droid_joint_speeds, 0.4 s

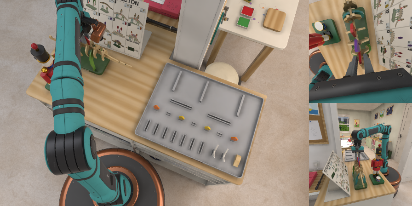R joints -32 5 94 0 81 121, 612 344 223, 0 0 -100, 100 1 0, 18. Base. Camera 135 -189 1146, 32 13 -94, 39 -92 1

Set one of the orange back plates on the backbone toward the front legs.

[0.13, -0.13, 0.05, 0.00, 0.08, -0.13, 0.79, 0.000, 0.000, 0.000]
